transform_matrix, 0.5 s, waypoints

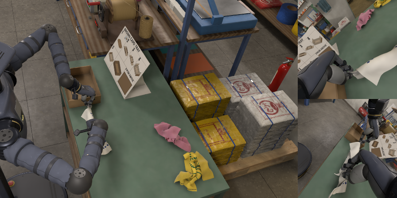R 428 -91 988, 0 3 -100, -1 100 3, 0, tips 15 34 125, 25 48 125, 6 49 126, -10 43 56, -22 42 51. L 468 123 990, 2 0 -100, -100 -3 -2, 0, tips 15 -36 124, 24 -47 125, 5 -40 121, -10 -43 56, -22 -42 51. Base. Camera 226 -1037 2270, 33 62 -72, 93 -36 11
right matrix: -1.000 -0.012 0.003 0.428 -0.011 1.000 0.027 -0.091 -0.003 0.027 -1.000 0.988; gripper: 0.000; thumb: 0.015 0.034 0.125; index: 0.025 0.048 0.125; middle: 0.006 0.049 0.126; ring: -0.010 0.043 0.056; little: -0.022 0.042 0.051
left matrix: 0.028 -0.999 0.022 0.468 -1.000 -0.028 -0.003 0.123 0.004 -0.022 -1.000 0.990; gripper: 0.000; thumb: 0.015 -0.036 0.124; index: 0.024 -0.047 0.125; middle: 0.005 -0.040 0.121; ring: -0.010 -0.043 0.056; little: -0.022 -0.042 0.051
base: 0.000 0.000 0.000

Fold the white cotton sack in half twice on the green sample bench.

right matrix: -1.000 -0.011 0.002 0.428 -0.011 1.000 0.026 -0.091 -0.003 0.026 -1.000 1.041; thumb: 0.018 0.060 0.115; index: 0.020 0.037 0.120; middle: 0.005 0.036 0.118; ring: -0.010 0.043 0.055
left matrix: 0.027 -0.999 0.022 0.468 -1.000 -0.027 -0.004 0.123 0.005 -0.022 -1.000 1.042; thumb: 0.018 -0.059 0.115; index: 0.020 -0.036 0.119; middle: 0.005 -0.038 0.119; ring: -0.011 -0.042 0.056; little: -0.021 -0.041 0.051
